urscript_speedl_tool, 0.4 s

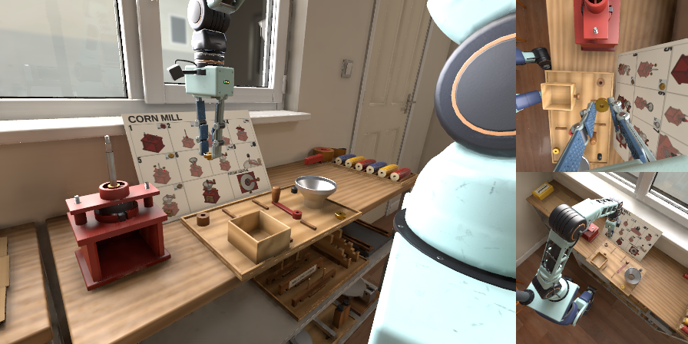R -108 153 616, 0 100 0, -84 0 54, 29. Base. Camera 358, 2 32 95, 100 -5 0

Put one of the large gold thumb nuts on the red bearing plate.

speedl(in_tool([0.088, 0.017, -0.025, 0.00, -0.01, -0.73]), a=5)
rq_move(254)
set_base([0.000, 0.000, 0.000])
